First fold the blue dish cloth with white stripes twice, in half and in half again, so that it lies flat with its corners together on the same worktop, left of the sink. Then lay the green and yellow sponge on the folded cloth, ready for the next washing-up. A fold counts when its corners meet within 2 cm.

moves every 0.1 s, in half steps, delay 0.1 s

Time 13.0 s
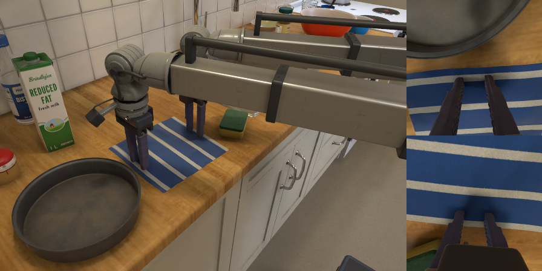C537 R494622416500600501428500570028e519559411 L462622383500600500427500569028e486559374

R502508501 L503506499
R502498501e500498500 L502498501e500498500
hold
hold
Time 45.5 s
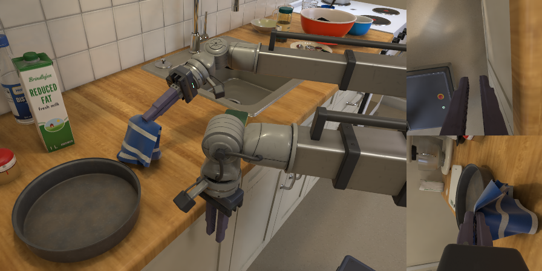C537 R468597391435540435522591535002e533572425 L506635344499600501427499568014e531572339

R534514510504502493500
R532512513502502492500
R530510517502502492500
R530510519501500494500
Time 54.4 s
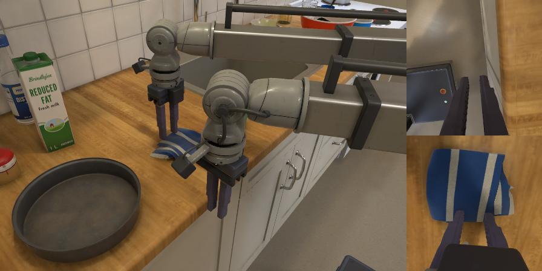C537 R478616405500600500436500423028e503553402 L506616344500600501427499568014e531553339

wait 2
R501498503
hold
R502500501 L502500501
R504502500 L502502501
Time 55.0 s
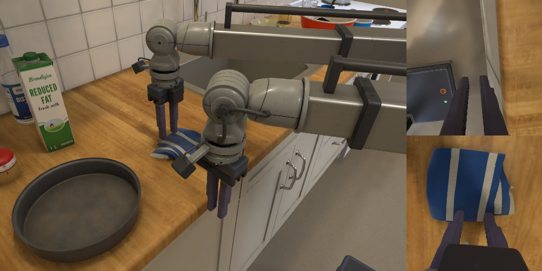C537 R478616405500600500436500423028e503553402 L506616344500600501427499568014e531553339

R503504499 L502504501
R502504501 L503504499
R502506501 L503506499
R502506501 L502506501
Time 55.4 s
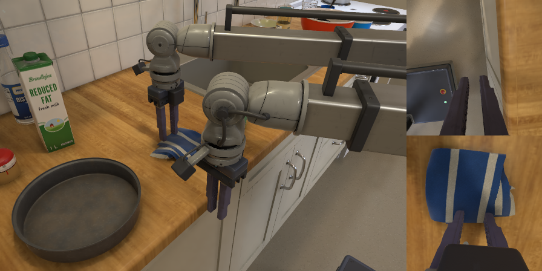C537 R478617405500600500436500423028e503555402 L506617344500600501427499568014e531555339

R502508501 L502508501
R502508501 L502508501
R502508501 L502508501
R502508501 L502508501
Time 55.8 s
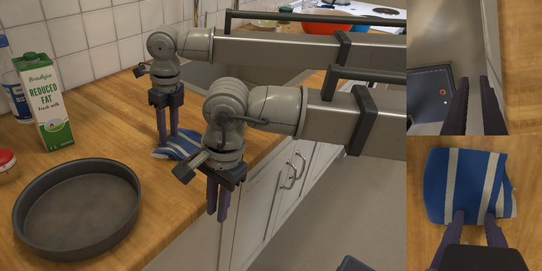C537 R478619405500600500436500423028e503556402 L506619344499600501427499568014e531556339

R502508501 L502508501
R502508501 L502508501
R502508501 L502508501
R502508501 L502508501
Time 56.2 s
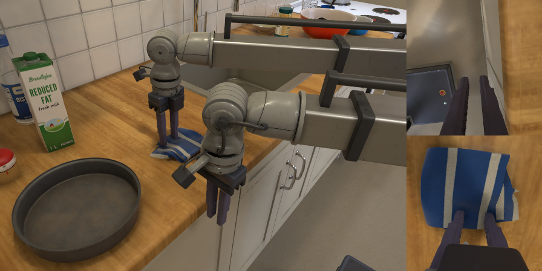C537 R478621405500600500436500423028e503558402 L506621344499600501427499568014e531558339

R502508501 L502508501
R502496501e500496500 L499496502e500496500
hold
R496498503500500500500 L496496503
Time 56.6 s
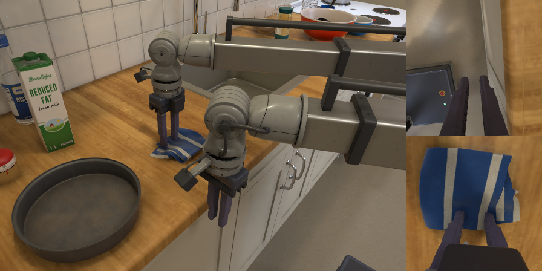C537 R478622405500600500436499423028e503559403 L506622344499600501427499568014e531559339

hold
hold
R499498502500500500490
hold
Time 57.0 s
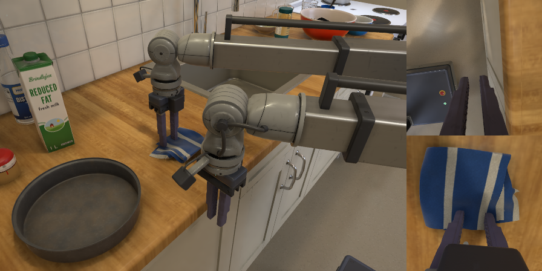C537 R477622405499600499436499423028e503559403 L506622344499600501427499568014e531559339

hold
hold
hold
R501498503502500501496
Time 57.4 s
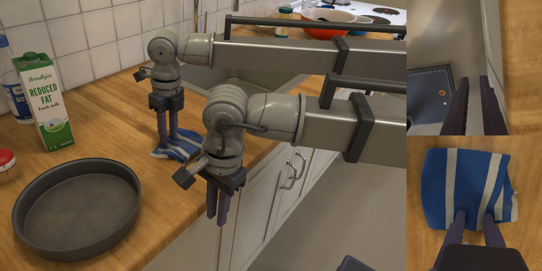C537 R477622405499600499436499423019e503559403 L506622344499600501427499568014e531559339

hold
hold
R502498501501500498500
hold
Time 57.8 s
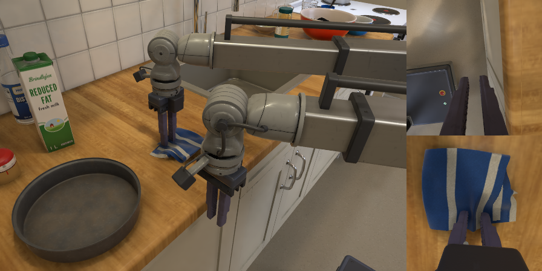C537 R477622405499600499436499423017e503559403 L506622344499600501427499568014e531559339

hold
R503498504500500500503
hold
hold
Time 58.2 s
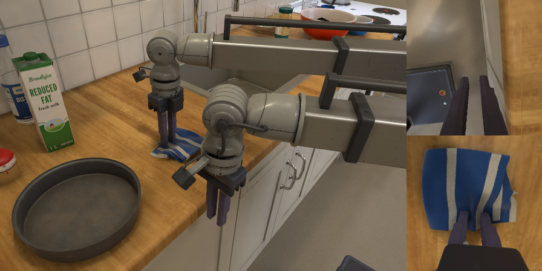C537 R477622405500600499436499423017e502559403 L506622344499600501427499568014e531559339

hold
R502498501500500500496
hold
hold
R502498501502500501490
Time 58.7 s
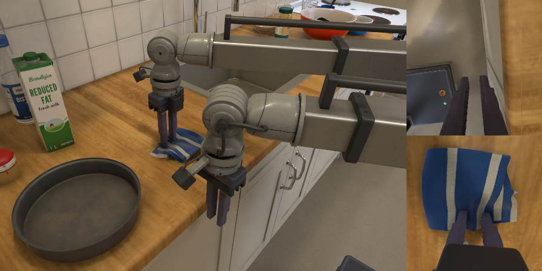C537 R477622405500600499436499423018e503559403 L506622344499600501427499568014e531559339

hold
R504498500500500500497
hold
R504498500501500498497
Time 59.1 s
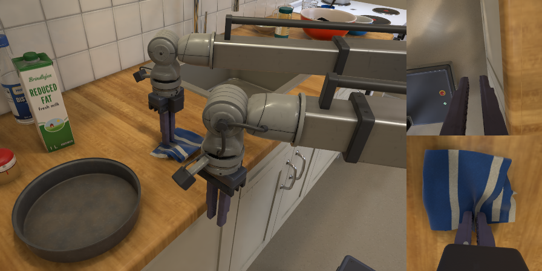C537 R477622405499600499436499423006e503559403 L506622344499600501427499568014e531559339

R504498500
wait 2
R502498501
R501498503
hold
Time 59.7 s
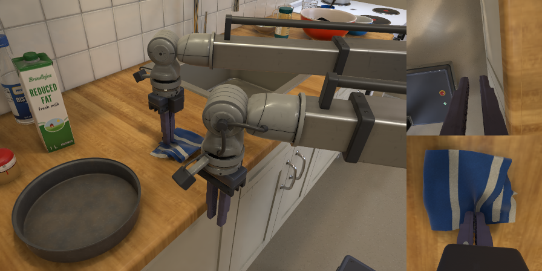C537 R477622405500600500436499423002e503559402 L506622344499600501427499568014e531559339

R501498503
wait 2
R501494503 L502494501
R501486503e501486498 L502484501e500486500
R501476503500500500490e501478498 L502476501e500478500
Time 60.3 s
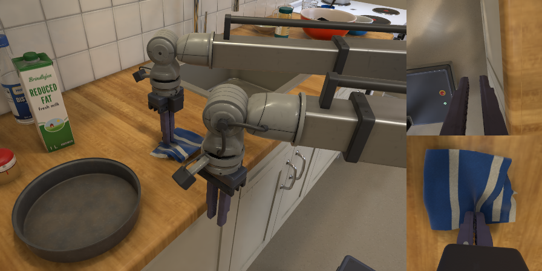C537 R477621405500600500436500423002e502558403 L506621344499600501427499568014e531558339

R502476501e501478498 L502476501e500478500
L502484501
R502494501
hold
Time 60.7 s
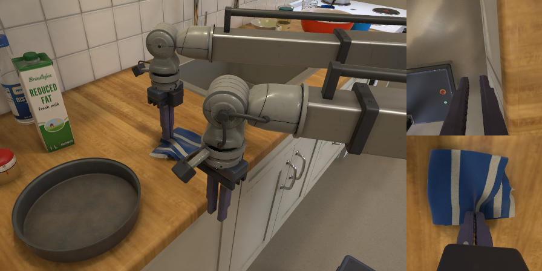C537 R477618405500600499436500423002e502555403 L506618344499600501427499568014e531555339

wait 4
R502498501496500507500 L492498509504506505505
R503496502490500513500 L482496520507514508507
R505494503485502519500 L472496533510524515500
R506490501479502520500 L467492541511528518511
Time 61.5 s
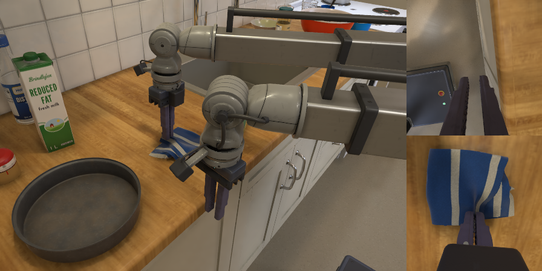C537 R477618405496600497436495423002e505555404 L504618346497600503430496571014e531555339

R510486503477502524500 L463492546510532519500
R511482504477502524500 L460490546508532518500
R514478503477502524500 L458490550507534516500
R515474506476502523500 L458492550506532515500
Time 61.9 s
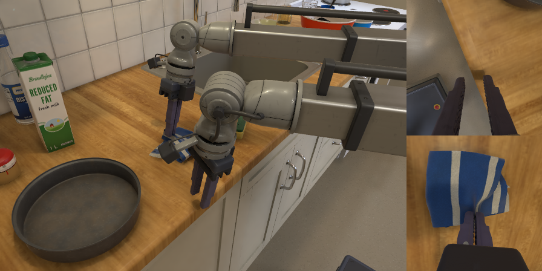C537 R479616406479596481437472427002e518555414 L496617355485598512450482585025e529555343

R519472506476500523500 L459494553500532512500
R521468507478502522500 L459496553498532508505
R523464508478502522500 L458496550494532506500
R525460509477502524500 L460498546494530506500
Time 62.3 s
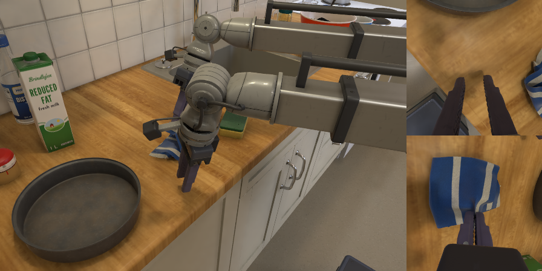C537 R482610407465587467443452434002e531555423 L487616365482597516472480594025e521555350

R529456510476500523500 L461498545494528503500
R531456510477500521500 L461498545494528503505
R526460510480502519500 L460498546494530503497
R521466507485502514500 L461498549492532502500
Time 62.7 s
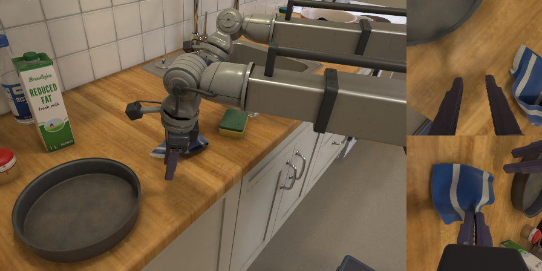C537 R487603409454576455450436442002e540555429 L479617373483597515490483598031e514555356

R512478502491500508500 L467500550489530499500
L473502551489530496507
R502496501 L484504553485526489500
L493504553482524483500
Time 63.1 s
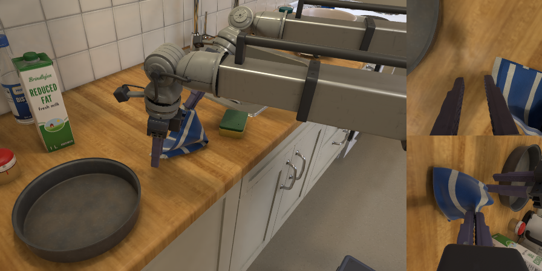C537 R490599410449570450454428447002e546555432 L472617383486598512511490599027e504555367

L499502547482520483500
L503500536486514485500
L503498520492508491500
hold
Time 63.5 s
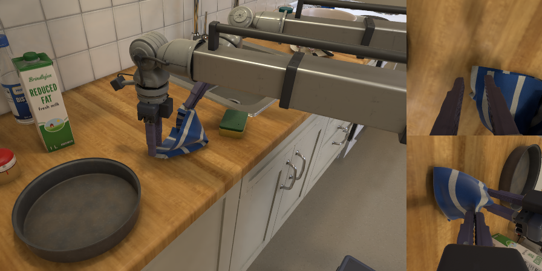C537 R490599410449570450454428448002e546555433 L471618393499600500525500597028e494555383

hold
hold
hold
hold
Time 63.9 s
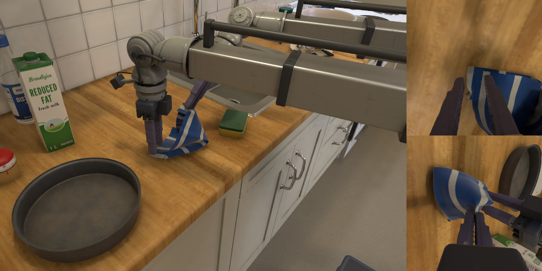C537 R490599410449570450454428447002e546555433 L471618394500600500526500597028e494555383

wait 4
L506498506
L514498512500502500500
L519498520
L522498522500504500500
L519498520
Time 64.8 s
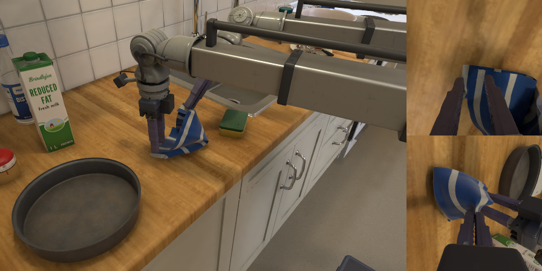C537 R490599410449570450454428447002e546555433 L473618396500600500527500596028e496555386

L517498514
L509498508
hold
hold
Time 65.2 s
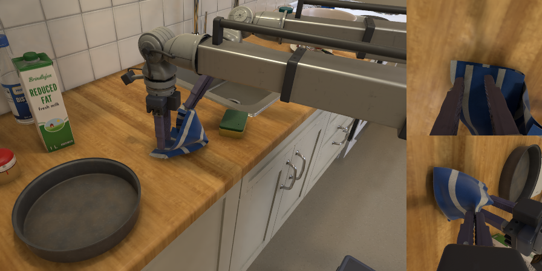C537 R490599410449570450454428447002e546555433 L476618399500600500528500596028e498555387

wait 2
R503498499
R503500499 L503500499
R503502499 L503502499
R502504501 L502504501
R502504501 L502504501
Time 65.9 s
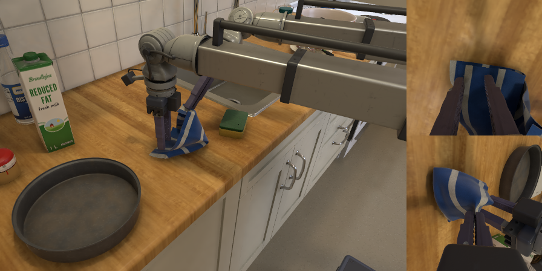C537 R490600410449570450454428447002e546556433 L476619399500600500528500596028e498556387

R500504500 L502506501
R501506498 L503506499
R503506499 L503508499
R503508499 L503508499
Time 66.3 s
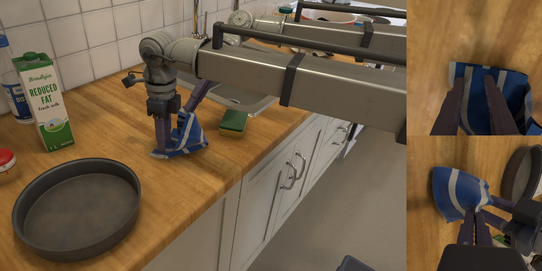C537 R490602410449570450454428448002e546558433 L476621399500600500528500596028e498558387

R502508501 L500508500
R502508501 L500508500
R503508499 L500508500
R500496500e500498500 L500496500e500498500
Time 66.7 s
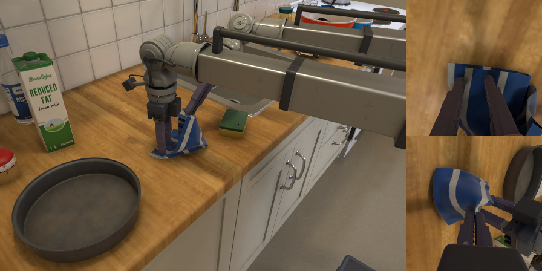C537 R490603409449570450454428447002e546560433 L476622399500600501528499596028e498560387

L500496500
hold
hold
hold
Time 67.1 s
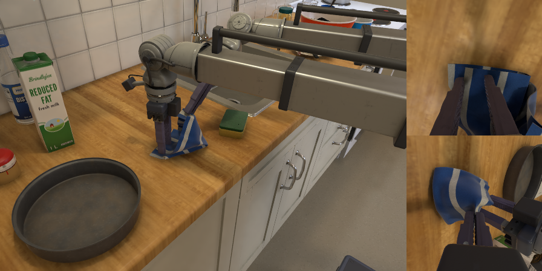C537 R490603410449570450454428447002e545559433 L476622399500600501528499596028e498559387

L500498500499500502492
hold
hold
hold
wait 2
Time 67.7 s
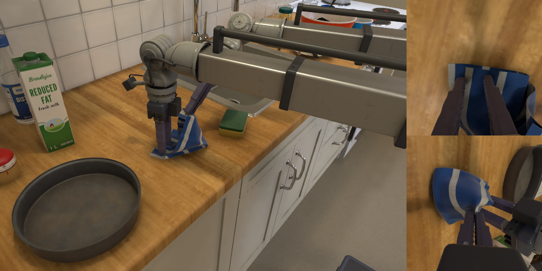C537 R490603410449570450454428447002e546559433 L476622399500600501528500596021e498559387

L501498498498500499493
hold
L503498499500500500496
hold
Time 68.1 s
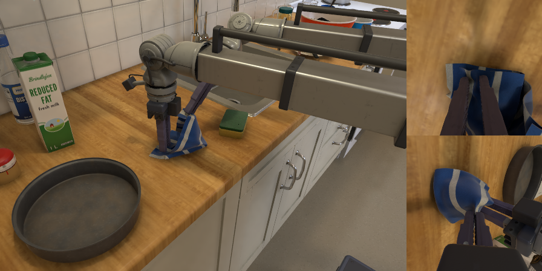C537 R490603410449570450454428447002e546559433 L476622399501600500528500596014e498559387

L504498497499500502497
L504498497
L504498497500500500495
hold
